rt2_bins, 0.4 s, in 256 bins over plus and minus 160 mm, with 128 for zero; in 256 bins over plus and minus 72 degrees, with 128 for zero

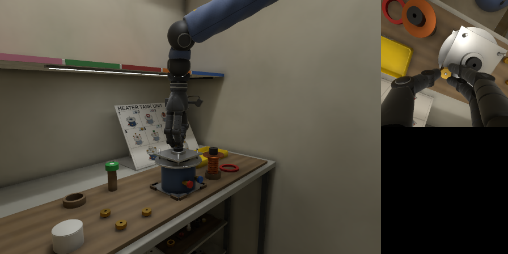R 923 -244 155, 1 0 -100, -38 93 -1, 12, tips 0 -19 176, 15 17 178, -15 16 177. Base. Camera 369 310 344, 66 -73 -17, -74 -67 1

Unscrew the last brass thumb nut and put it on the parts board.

0 129 129 128 128 128 205 255 128 128 128 128 128 128 128 128 128 128 128 128
